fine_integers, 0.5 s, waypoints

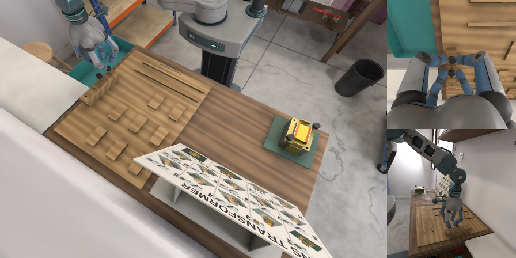R 487 -210 110, 0 1 -100, 72 70 0, 33, tips 0 -26 157, 26 0 157, 0 26 157, -26 0 157. Base. Camera 758 335 617, -37 -21 -91, -51 86 1
48708,-20966,10966,-12221,-28910,-74,3287,0,-2605,15726,2626,0,15701,0,2582,15743,-2599,0,15742,0,0,0

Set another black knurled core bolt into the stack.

48734,-21158,10639,-12143,-29018,-28,3247,0,-2558,15723,2637,0,15697,0,2594,15739,-2565,0,15740,-7,3,1
